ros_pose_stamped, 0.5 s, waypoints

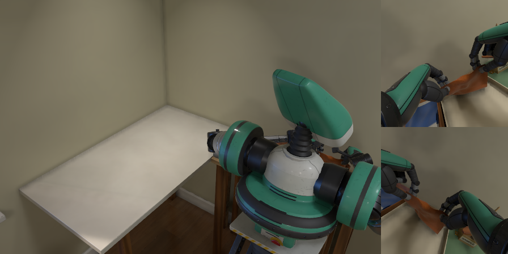R 565 -50 137, 32 32 -89, 92 11 37, 0, tips 15 41 122, 24 56 124, 6 56 124, -10 43 56, -22 41 51. L 563 67 136, 33 -31 -89, -93 8 -37, 0, tips 17 -42 123, 23 -57 125, 6 -57 124, -10 -43 56, -22 -42 51. Base. Camera -850 -263 1072, 67 53 -51, 62 -79 0
right_pose: {position: {x: 0.5648, y: -0.0498, z: 0.1367}, orientation: {x: 0.626, y: 0.745, z: 0.229, w: 0.021}}
right_gripper: {position: 0.0000}
right_thumb: {thumb_x: 0.0151, thumb_y: 0.0414, thumb_z: 0.1223}
right_index: {index_x: 0.0236, index_y: 0.0564, index_z: 0.1243}
right_middle: {middle_x: 0.0056, middle_y: 0.0560, middle_z: 0.1242}
right_ring: {ring_x: -0.0101, ring_y: 0.0431, ring_z: 0.0559}
right_little: {little_x: -0.0224, little_y: 0.0415, little_z: 0.0509}
left_pose: {position: {x: 0.5633, y: 0.0666, z: 0.1359}, orientation: {x: -0.640, y: 0.733, z: -0.230, w: 0.023}}
left_gripper: {position: 0.0001}
left_thumb: {thumb_x: 0.0169, thumb_y: -0.0418, thumb_z: 0.1226}
left_index: {index_x: 0.0231, index_y: -0.0568, index_z: 0.1248}
left_middle: {middle_x: 0.0059, middle_y: -0.0569, middle_z: 0.1243}
left_ring: {ring_x: -0.0101, ring_y: -0.0427, ring_z: 0.0556}
left_little: {little_x: -0.0219, little_y: -0.0417, little_z: 0.0509}
base: {forward: 0.0000, left: 0.0000, turn_left: 0.000}

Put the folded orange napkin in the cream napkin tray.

right_pose: {position: {x: 0.4901, y: -0.0517, z: 0.0796}, orientation: {x: 0.629, y: 0.754, z: 0.190, w: -0.011}}
right_thumb: {thumb_x: 0.0165, thumb_y: 0.0511, thumb_z: 0.1185}
right_index: {index_x: 0.0225, index_y: 0.0512, index_z: 0.1224}
right_middle: {middle_x: 0.0061, middle_y: 0.0514, middle_z: 0.1221}
right_ring: {ring_x: -0.0102, ring_y: 0.0433, ring_z: 0.0558}
right_little: {little_x: -0.0214, little_y: 0.0415, little_z: 0.0515}
left_pose: {position: {x: 0.4883, y: 0.0651, z: 0.0790}, orientation: {x: -0.635, y: 0.748, z: -0.195, w: -0.012}}
left_gripper: {position: 0.0000}
left_thumb: {thumb_x: 0.0168, thumb_y: -0.0517, thumb_z: 0.1186}
left_index: {index_x: 0.0221, index_y: -0.0509, index_z: 0.1226}
left_middle: {middle_x: 0.0062, middle_y: -0.0517, middle_z: 0.1218}
left_ring: {ring_x: -0.0103, ring_y: -0.0429, ring_z: 0.0553}
left_little: {little_x: -0.0213, little_y: -0.0413, little_z: 0.0511}
